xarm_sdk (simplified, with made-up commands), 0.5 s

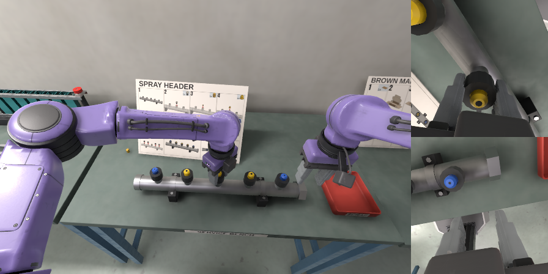R 416 -245 192, 0 0 -100, 0 -100 0, 40. L 457 -9 109, 0 0 -100, -74 67 0, 37. Base. Head 5 46. Camera 131 6 622, 69 6 -72, 8 -100 0
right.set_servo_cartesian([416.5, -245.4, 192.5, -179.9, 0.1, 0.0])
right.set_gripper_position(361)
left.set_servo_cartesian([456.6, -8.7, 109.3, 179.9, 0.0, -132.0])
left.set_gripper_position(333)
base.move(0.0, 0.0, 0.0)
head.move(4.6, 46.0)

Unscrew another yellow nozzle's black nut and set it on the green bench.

right.set_servo_cartesian([415.6, -245.7, 192.6, -179.9, 0.0, 0.0])
left.set_servo_cartesian([455.2, -9.4, 111.4, 179.9, 0.0, -73.1])
left.set_gripper_position(242)
